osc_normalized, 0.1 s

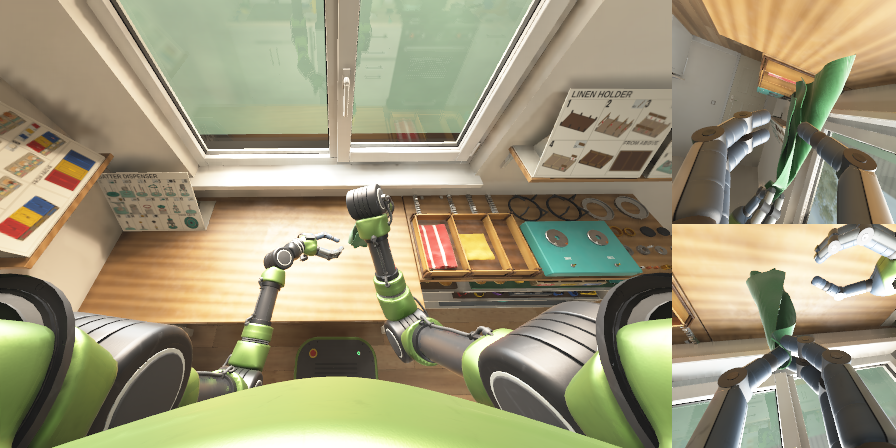R 524 -95 1155, 42 20 -89, -17 98 14, 0, tips 0 -1 145, 12 5 147, -12 2 146. L 481 -6 1016, 15 -92 -37, 95 23 -19, 29, tips 0 23 145, 12 -23 146, -12 -23 146. Base. Head 0 58. Camera 102 0 1779, 53 0 -85, 0 -100 0

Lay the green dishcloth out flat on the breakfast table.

[0.000, 0.000, 0.000, 0.000, 0.000, 0.000, 1.00, 0.000, 0.000, 0.000, 0.000, 0.000, 0.000, 0.000, 0.000, 0.000, 0.005, -0.036, -0.021, -0.008, -0.012, -0.015, 0.53, 0.000, 0.000, 0.000, 0.000, 0.000, 0.000, 0.000, 0.000, 0.000, 0.000, 0.000, 0.000, 0.000, 0.000]
